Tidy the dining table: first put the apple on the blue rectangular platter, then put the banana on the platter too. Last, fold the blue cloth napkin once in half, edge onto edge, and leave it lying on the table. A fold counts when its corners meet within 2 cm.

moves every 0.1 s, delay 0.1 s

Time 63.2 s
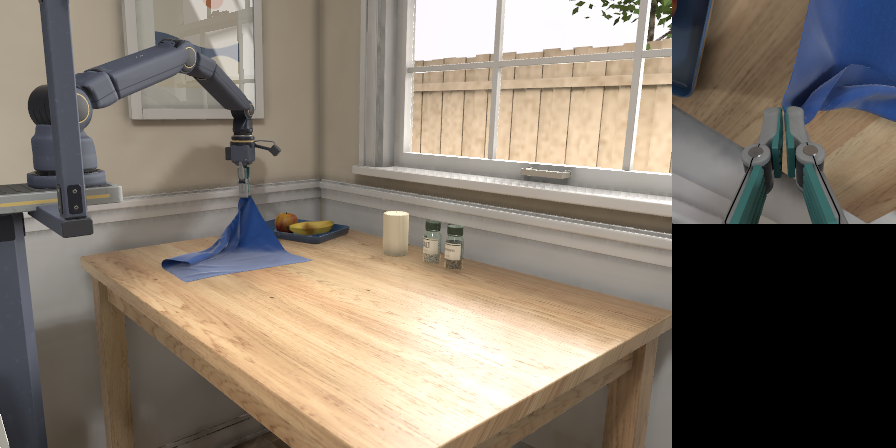C512 R433559639499600499487499401001e408473575

R493516515501506500500
R497508508
hold
R500500500
hold
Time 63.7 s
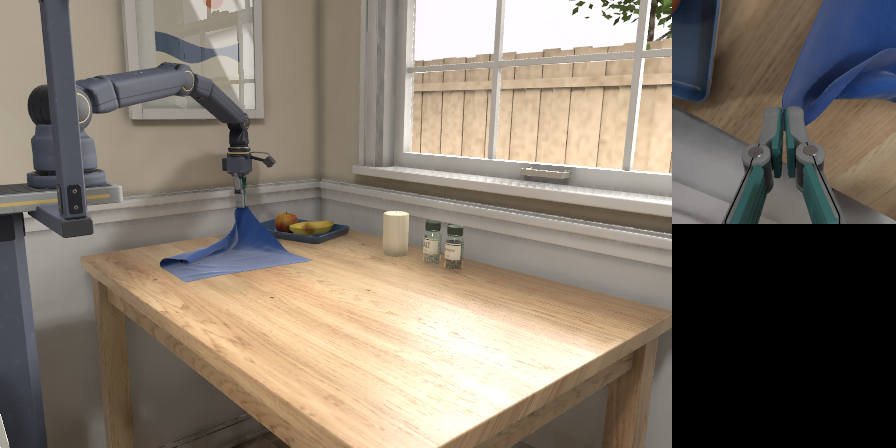C512 R430566646500600500478500402001e406484580

hold
hold
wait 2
R507498495500496500500
R515497490500490500500
R525494483500483500500
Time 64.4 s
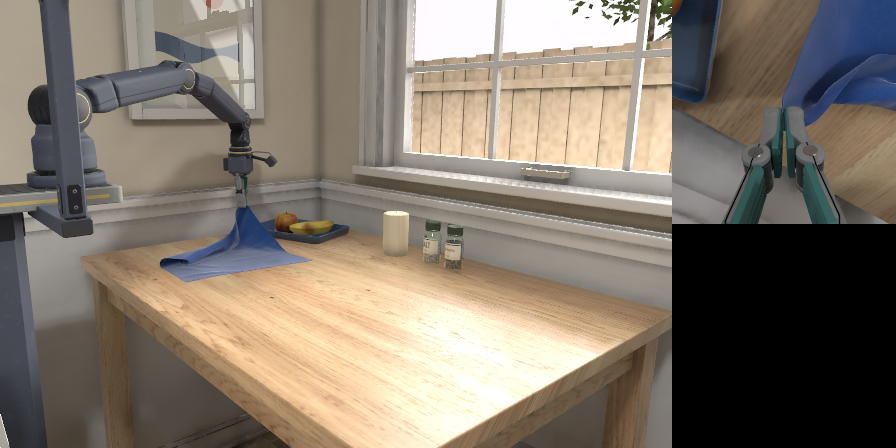C512 R432566644500600500483500401001e406483579

R532492478500477500500
R536493474500475500500
R536494472499474500500
R535497469499472500500
R533501467500472500500
